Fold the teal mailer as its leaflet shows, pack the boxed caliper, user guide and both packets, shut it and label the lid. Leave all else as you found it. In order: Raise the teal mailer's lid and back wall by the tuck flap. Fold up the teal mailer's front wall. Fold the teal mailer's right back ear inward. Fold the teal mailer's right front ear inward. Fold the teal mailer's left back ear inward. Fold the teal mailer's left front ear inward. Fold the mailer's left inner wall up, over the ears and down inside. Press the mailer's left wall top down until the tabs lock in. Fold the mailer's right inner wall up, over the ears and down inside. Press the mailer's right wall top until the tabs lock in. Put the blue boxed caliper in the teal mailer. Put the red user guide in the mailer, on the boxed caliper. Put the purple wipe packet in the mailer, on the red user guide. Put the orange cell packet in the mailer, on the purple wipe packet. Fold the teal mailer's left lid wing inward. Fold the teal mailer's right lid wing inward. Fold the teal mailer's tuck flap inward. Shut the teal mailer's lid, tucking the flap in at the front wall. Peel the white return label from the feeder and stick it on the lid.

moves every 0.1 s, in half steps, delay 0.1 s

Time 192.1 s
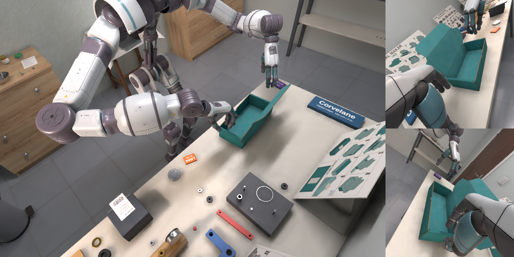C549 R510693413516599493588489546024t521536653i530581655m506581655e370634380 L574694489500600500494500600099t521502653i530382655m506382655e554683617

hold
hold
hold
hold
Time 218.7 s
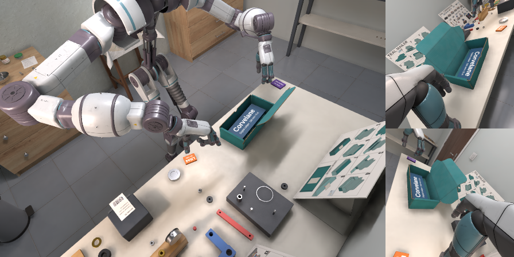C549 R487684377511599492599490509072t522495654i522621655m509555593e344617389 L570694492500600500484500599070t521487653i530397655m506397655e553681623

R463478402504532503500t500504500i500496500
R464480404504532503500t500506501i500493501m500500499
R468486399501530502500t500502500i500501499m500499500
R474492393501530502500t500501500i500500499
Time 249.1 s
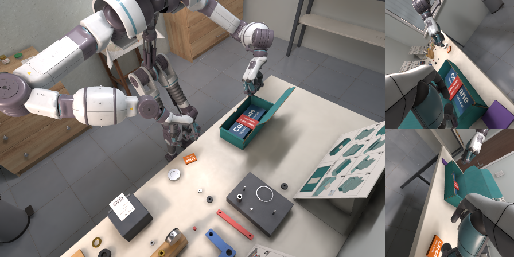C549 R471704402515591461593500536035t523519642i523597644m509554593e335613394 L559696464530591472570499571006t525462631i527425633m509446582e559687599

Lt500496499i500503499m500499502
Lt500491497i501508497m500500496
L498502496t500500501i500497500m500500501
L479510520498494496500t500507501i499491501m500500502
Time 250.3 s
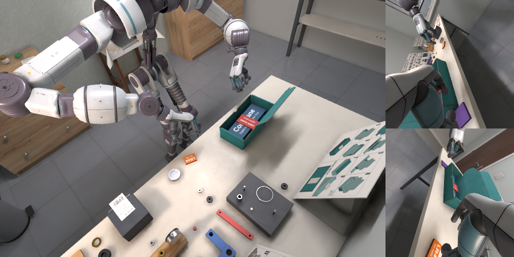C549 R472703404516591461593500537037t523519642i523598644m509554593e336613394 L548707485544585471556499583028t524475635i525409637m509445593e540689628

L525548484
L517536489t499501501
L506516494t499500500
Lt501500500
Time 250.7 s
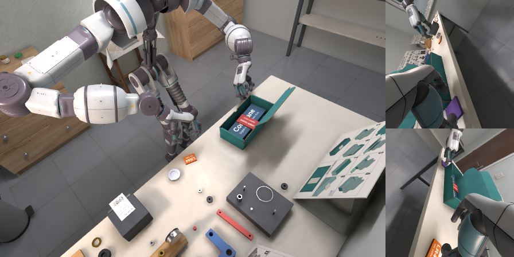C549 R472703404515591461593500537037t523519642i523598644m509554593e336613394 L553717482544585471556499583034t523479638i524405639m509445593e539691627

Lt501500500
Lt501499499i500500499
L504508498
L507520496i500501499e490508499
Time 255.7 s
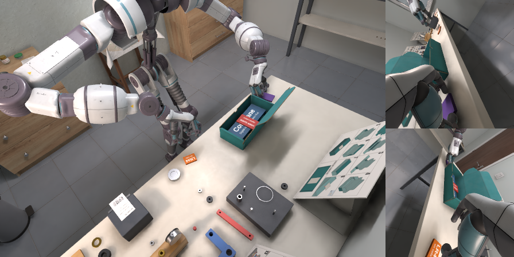C549 R472703404515591461593500537037t523519642i523598644m509554593e336613394 L574723485543585470557500582033t523479638i524405640m509446591e545683631

Lm500500501
L505498497m500500501
L516496491
L522496486
L522498486
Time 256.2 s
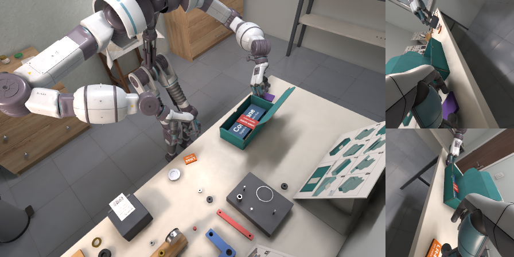C549 R472703404515591460593500537037t523519642i523598644m509554593e336613394 L576722484543585470557500582033t523479638i524405640m509446593e546683630

L515498490
hold
hold
L504502495500494500500t501499499i500500499
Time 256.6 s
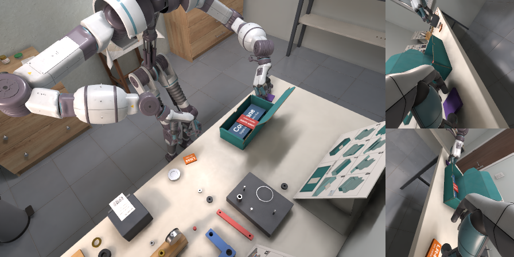C549 R472703404515591461593500537037t523519642i523598644m509554593e336613394 L578722482543585470557500582033t523479638i524405640m509446593e548683627

L508504494501490497500t500498500i500502500
L506504494501492497500t500496499i500504499m500500497
Lt501498496i501503496m500500501
Lt501495496i501504496m500500501
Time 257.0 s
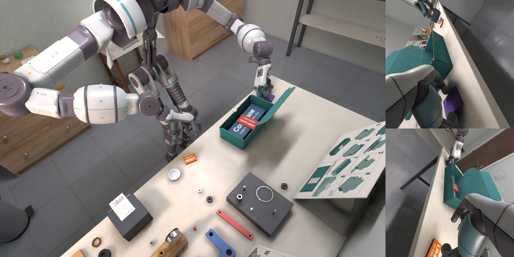C549 R472703404515591461593500537037t523519642i523598644m509554593e336613394 L580723481546585472553499585029t523476637i524408639m509445591e547685626

Lt500493497i501506497
Lt500491499i501506499
Lt500498501i500501499
Lt500503501i500503498m500500499
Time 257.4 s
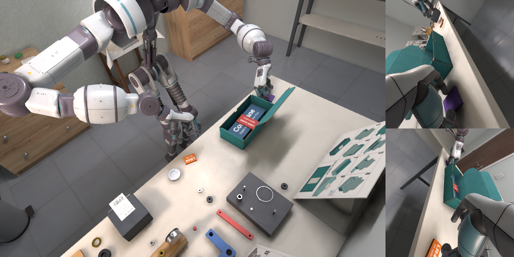C549 R472703404515591461593500537037t523519642i523598644m509554593e336613394 L580723481546584472553499585024t524472634i525410636m509446593e546686626

Lt500501500i501506498m500501496
Lt501498499i501506498
Lm500500496
Lt501493497i501506499m500500496
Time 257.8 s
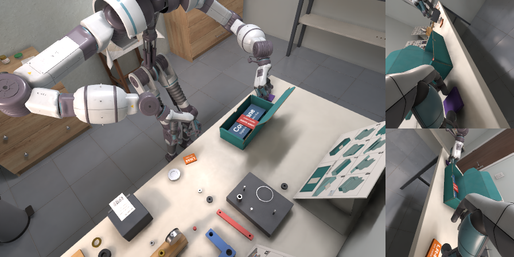C549 R472703404515591461593500537037t523519642i523598644m509554593e336613394 L580723481546584472553499585025t524475635i525413635m509446589e546686626

Lm500500496
Lm500500496
Lm500500496
hold
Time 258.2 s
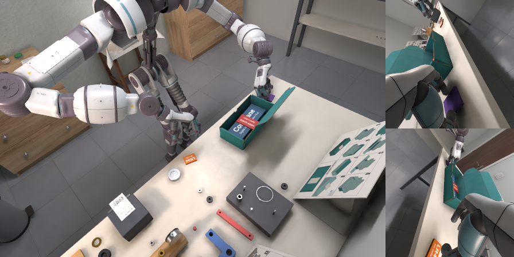C549 R472703404515591461593500537037t523519642i523598644m509554593e336613394 L580723481546584472553499585024t524474634i525412635m509446584e546686626

Li501507498m500500496
hold
L500504500
L500508500m500498499
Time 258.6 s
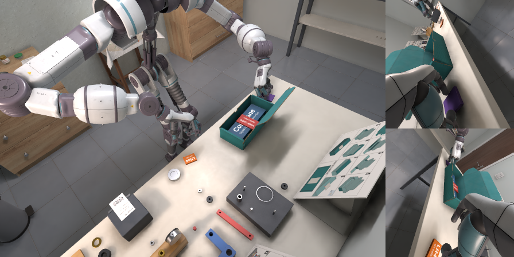C549 R472703404515591461593500537037t523519642i523598644m509554593e336613394 L580723481546584472553499585024t524474634i525412635m509446580e546685626

hold
L500508500
L500508500
L500508500501500502500
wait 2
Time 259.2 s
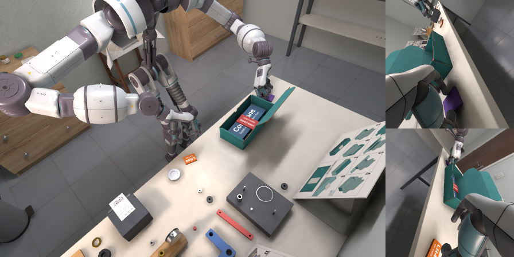C549 R472703404515591461593500537037t523519642i523598644m509554593e336613394 L580723482545585472553500585025t524474634i525412635m509444579e546686626

R497518486 L500508500498500501500
R492534472 L500510500496500502500
R491542466502502499500 L500510500496500502500
R492542464 L500508500496500502500
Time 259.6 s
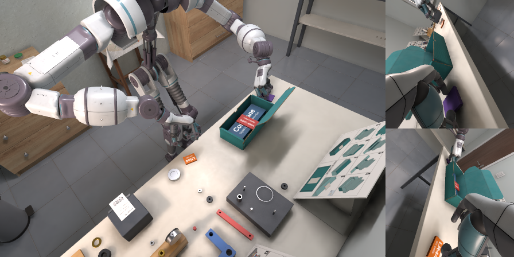C549 R471706401515591460593500537037t523519642i523598644m509554593e336613394 L580723482545585471553502585025t524474634i525412635m509444579e546685626

R493542465 L502502499
R493538470 L502492499
R497524481 L503482496
L503470496
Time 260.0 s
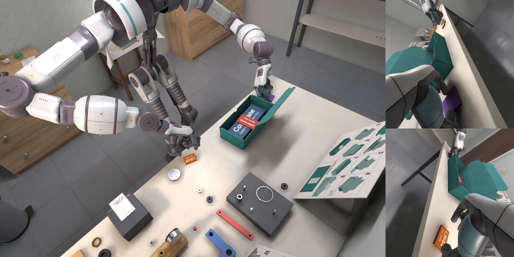C549 R470715394515591461593499536037t523519642i523598644m509554593e336615394 L579723481544585469553503585026t524474634i525411636m509444579e546685627

L503454496
L501438493
L495432478501502502500e522498470
L484438461501504502500
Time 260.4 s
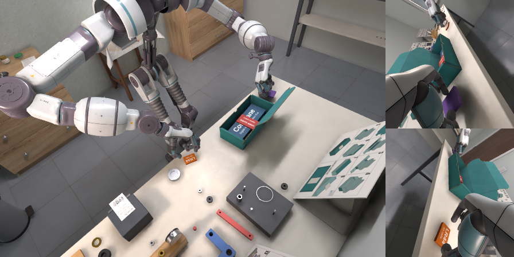C549 R470716393515591461593499536037t523519642i523598644m509554593e336615394 L580713480544584469553503585026t524474634i525411636m509444579e549683626

L470450439500508500500
L455466424500510500500
L441482420500512500500
L435492421500510500500
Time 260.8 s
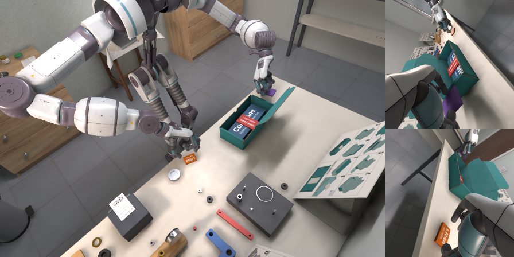C549 R470716393515591461593500536037t523519642i523598644m509554593e337615394 L574703468542585467557503582026t524474634i525411636m509444579e554686612

L432498425500510500500e495538414
L432500428498510501500
L433502429498510501500
L437506429500508500500
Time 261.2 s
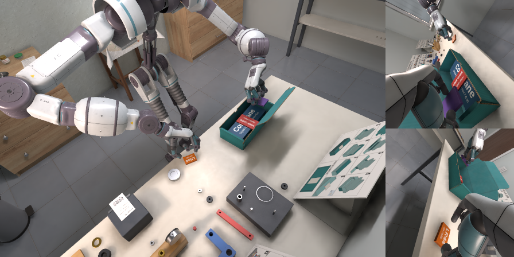C549 R470716393515591461593500536037t523519642i523598644m509554593e337615394 L559702452539585464563503577026t524474634i525411636m509444579e554694594

L444522437
L453536450
L470546469498502501500
L484546483
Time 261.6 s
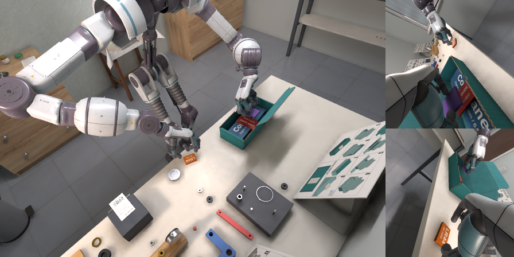C549 R470716393515591461593500536037t523519642i523598644m509554593e337615394 L547706438538585463566503575026t524474634i525411636m509444579e550699580

L494542494e478516505
L496532497
L497518499
L500506500
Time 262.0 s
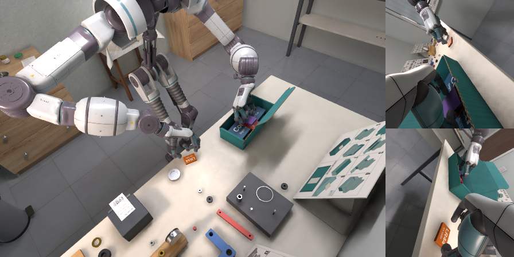C549 R470716393515591461593500536037t523519642i523598644m509554593e336615394 L545715436538585462566504575026t524474634i525411636m509444579e546703580

hold
hold
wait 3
R503500501
hold
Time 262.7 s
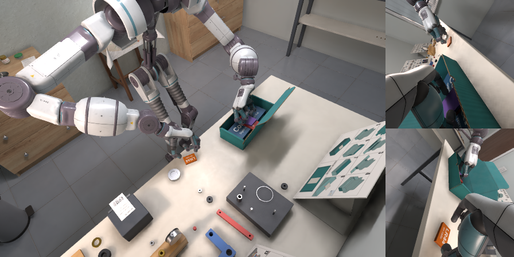C549 R470716393515591461593499536037t523519642i523598644m509554593e336615394 L545715436538585462566504575026t524474634i525411636m509444579e545703580

hold
hold
R500510496497500499500 L500502500
R500520491495500498500 L499504498t500496498i501506498
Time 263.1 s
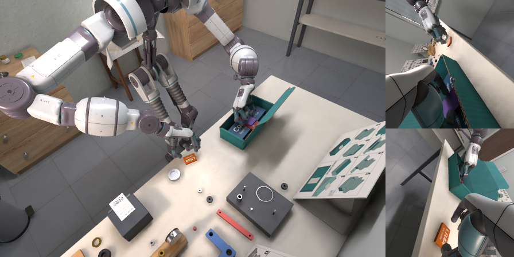C549 R470716393515591461593499536037t523519642i523598644m509554593e337615393 L545715436538585462566504575026t524474634i525411636m509444579e545703580

R501524490492500498500 Lt500499500i500502500
R502522492492500498500 Lt500501500i500499500
R503522494492500498500
R504520495492500498500 L500496500t500501500i500498500
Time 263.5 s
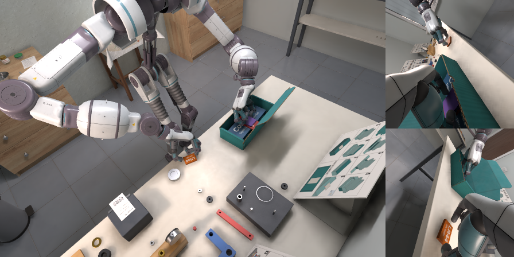C549 R470721391517589457593500536037t523519642i523598644m509554593e338618393 L545716436538585462566504575026t524474634i525411636m509444579e545703580

R503512496 L500472500t500503501i500496500m500501505
Rt500502497i500498497 L498446501t499506506i499494505m500502509
Rt502505492i502495492 L499434514t496505506i498494506m500502509
Rt502508492i502492492 L501436531i499497504m500500507
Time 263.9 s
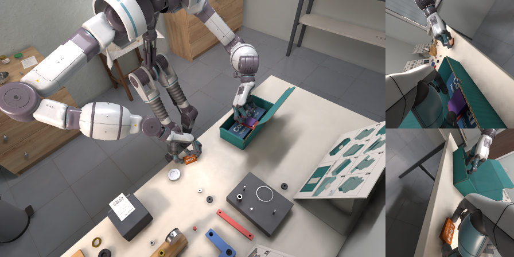C549 R471723390518587453593500536036t522519641i523597643m509554593e339620393 L545710436538584462566504575031t524478636i524407638m509445584e547702579

Rt501510495i502491496 L510442556m500499505
Rt500506500i500499500 L519454578e519474565
Rt499499502m500500499 L530472590t501500500m500500502e515470587
Rt500501501i500496498m500499496 L541484594t503500500e514464602
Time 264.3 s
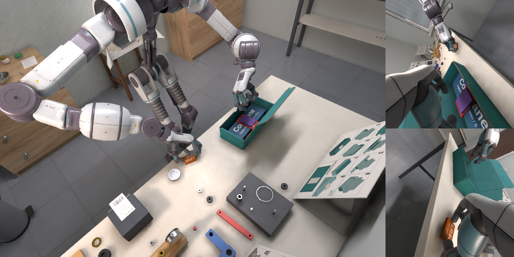C549 R471723390518587454593500536028t524525635i524592637m509554593e339620393 L547698447538584462566504575036t520480640i523403642m509445592e552697587

Rt501503500i501494498 L542492595
Rm500500496 L539492595
R500504500t501505498i501495498m500500496 L543492593
R500506500m500500496 L548492590
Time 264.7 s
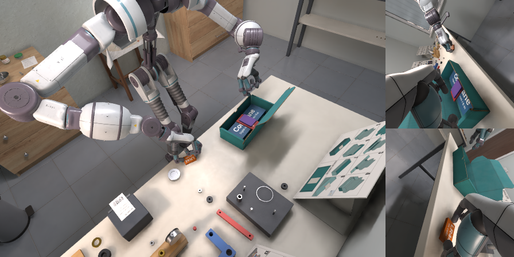C549 R471723390518587454593500536028t524524636i525591636m509554589e339620393 L555695467538584462567504575035t523480640i523403642m509446593e554688610

R500508500m500500496 L554494587e497434599
R502510499t501505499m500500496 L556496583
L556500583
Ri501496499m500500496 L555498577
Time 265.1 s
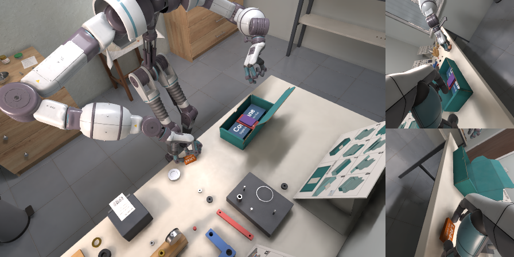C549 R471724390518587453593500536029t523523635i525591635m509554583e339620393 L566693486538584462567504575035t523480640i523403642m509446593e554673632

L535498549
hold
Rm500502499
hold
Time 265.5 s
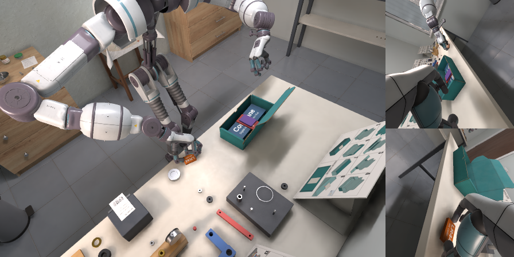C549 R471724390518587453593500536029t523523635i525591635m509554580e339621393 L573693497537584462567504574035t523480640i523404642m509446593e553661644

R499506498
R499500498
R502492499
R504484500499498498500
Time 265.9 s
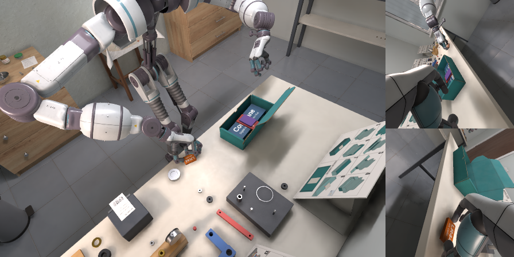C549 R471724390517587453593500536029t523524635i525592635m509556579e339620393 L573693497538585462566504575035t523480640i523404642m509446593e553661644

R508474498t501506498i500495499 L500500500
R522464495500494500500
R541454492500490500500
R559452496500486500500
